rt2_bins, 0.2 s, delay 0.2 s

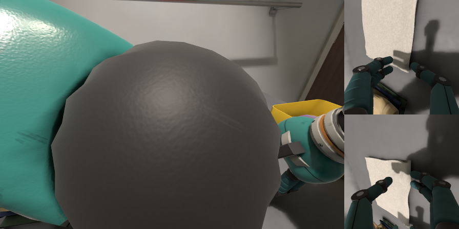R 358 -240 823, 54 0 -84, -84 2 -54, 37, tips 0 -28 145, 12 26 146, -12 26 146. L 365 -46 824, 54 -6 -84, -84 -2 -54, 37, tips 0 28 146, 12 -26 147, -12 -26 146. Base. Head -14 30. Camera 196 -22 1059, 84 -21 -50, -24 -97 0

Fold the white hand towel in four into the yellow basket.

0 128 131 142 136 138 115 175 128 128 128 128 128 128 128 128 128 131 129 142 119 138 142 174 128 128 128 128 128 128 128 128 128 128 128 128 128 128
